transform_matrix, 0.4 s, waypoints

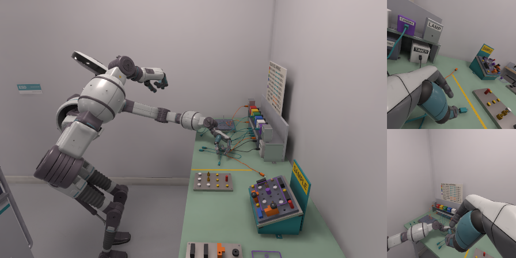R 495 -204 524, 11 62 -78, 96 15 25, 9, tips 21 37 153, 23 79 155, 9 54 92. L 852 -79 53, -30 -76 -57, -94 34 4, 12, tips 21 -35 153, 23 -81 155, 9 -54 93. Base. Camera 579 -1358 786, 7 92 -40, 100 -9 -4
right matrix: -0.275 0.955 0.109 0.495 0.771 0.151 0.619 -0.204 0.575 0.255 -0.778 0.524; gripper: 0.009; thumb: 0.021 0.037 0.153; index: 0.023 0.079 0.155; middle: 0.009 0.054 0.092
left matrix: -0.166 -0.938 -0.305 0.852 -0.551 0.344 -0.760 -0.079 0.818 0.042 -0.574 0.053; gripper: 0.012; thumb: 0.021 -0.035 0.153; index: 0.023 -0.081 0.155; middle: 0.009 -0.054 0.093
base: 0.000 0.000 0.000

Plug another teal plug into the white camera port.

right matrix: -0.275 0.955 0.110 0.495 0.770 0.151 0.619 -0.205 0.575 0.255 -0.777 0.524; thumb: 0.021 0.036 0.153
left matrix: -0.155 -0.945 -0.289 0.829 -0.555 0.325 -0.766 -0.122 0.818 0.042 -0.574 0.030; thumb: 0.021 -0.034 0.153; index: 0.023 -0.082 0.155
